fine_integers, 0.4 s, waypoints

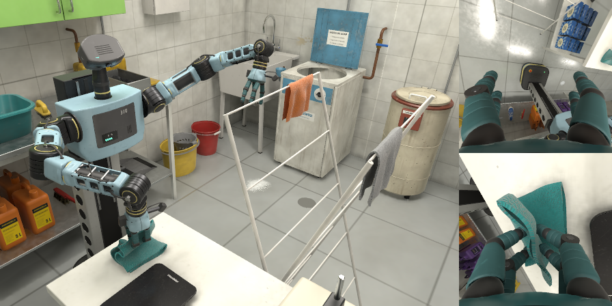R 554 -263 917, -19 7 -98, 92 -33 -21, 2, tips 18 -13 130, 19 6 131, -19 13 132, -19 -7 132. L 468 450 1155, 3 -33 -94, 22 -92 33, 112, tips 19 66 131, 19 -66 131, -19 -66 131, -19 66 131. Camera 1311 -775 1701, -54 69 -48, 78 62 2
55359,-26349,91698,-24265,-17033,1768,211,1837,-1271,13022,1857,560,13117,-1857,1252,13215,-1857,-689,13226,46785,44973,115497,27833,3181,-154,11170,1857,6610,13105,1857,-6611,13103,-1857,-6611,13102,-1857,6613,13102

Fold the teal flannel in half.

56037,-26278,91067,-24271,-17037,1766,0,1865,-218,12628,1857,-1420,12030,-1857,-1090,12086,-1857,1478,12105,46779,44981,115489,27877,3210,-153,11170,1857,6609,13105,1857,-6611,13103,-1857,-6611,13102,-1857,6613,13102
